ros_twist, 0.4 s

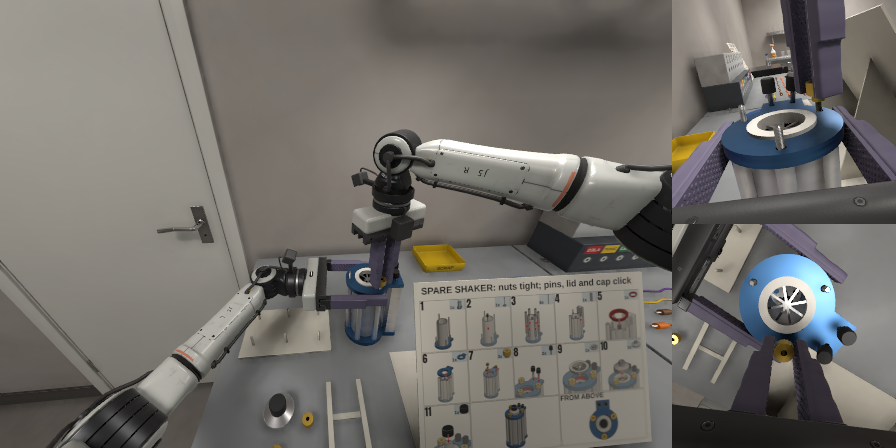R 519 -114 207, 0 0 -100, 42 -91 0, 20. L 555 -115 164, -3 -100 0, -100 3 0, 100. Base. Camera 161 -4 538, 87 -4 -48, -4 -100 0

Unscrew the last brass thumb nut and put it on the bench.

right_twist: {linear: {x: -0.016, y: 0.012, z: 0.020}, angular: {x: 0.00, y: 0.00, z: -0.01}}
right_gripper: {position: 0.010}
left_twist: {linear: {x: 0.000, y: 0.000, z: 0.000}, angular: {x: 0.00, y: 0.00, z: 0.00}}
left_gripper: {position: 0.091}
cmd_vel: {linear: {x: 0.000, y: 0.000}, angular: {z: 0.000}}
